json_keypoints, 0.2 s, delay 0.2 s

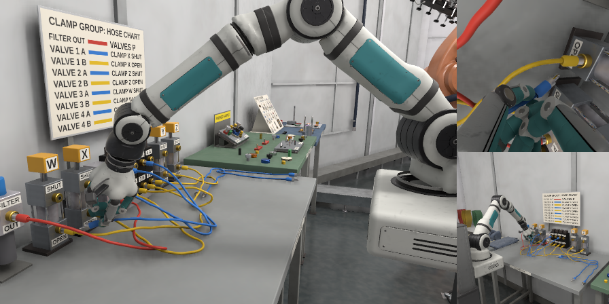R 728 250 70, 43 -4 -90, 71 -61 36, 14, tips 0 -10 147, -20 6 93, 16 22 147, -5 8 147, 12 4 124. Base. Camera 159 806 393, 40 -89 -22, -91 -41 1
{"arm": {"points": [676.5, 254.4, 178.4, 715.6, 260.6, 63.8, 740.0, 239.6, 76.1], "thumb": [0.0, -9.7, 147.2], "index": [-20.1, 6.3, 93.0], "middle": [15.6, 21.6, 147.0], "ring": [-5.3, 7.7, 146.9], "little": [12.0, 3.8, 124.2]}, "base": [0.0, 0.0, 0.000]}

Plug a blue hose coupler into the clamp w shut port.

{"arm": {"points": [670.3, 264.2, 201.7, 714.6, 267.6, 89.7, 727.2, 253.5, 96.1], "thumb": [0.0, -5.8, 145.0], "index": [-20.0, 6.2, 93.4], "middle": [15.6, 21.7, 147.0], "ring": [-3.7, 5.1, 145.5], "little": [12.3, 3.8, 124.0]}}
